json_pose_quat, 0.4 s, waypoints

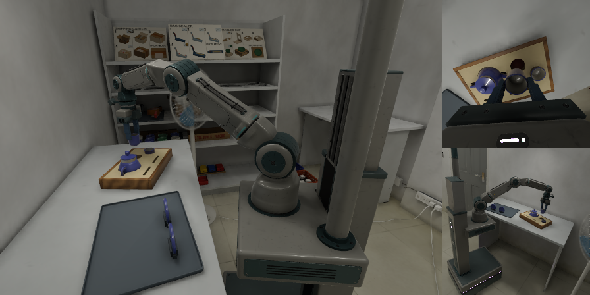R 653 -298 934, -1 0 -100, -17 -98 0, 48. Base. Camera 164 628 1244, 9 -93 -36, -100 -9 -1
{"arm": {"position": [0.653, -0.298, 0.934], "rotation": [0.000, 0.996, -0.087, -0.005], "gripper": 0.048}, "base": [0.000, 0.000, 0.000]}

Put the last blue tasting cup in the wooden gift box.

{"arm": {"position": [0.659, -0.305, 0.880], "rotation": [0.002, 0.996, -0.087, -0.002], "gripper": 0.038}}
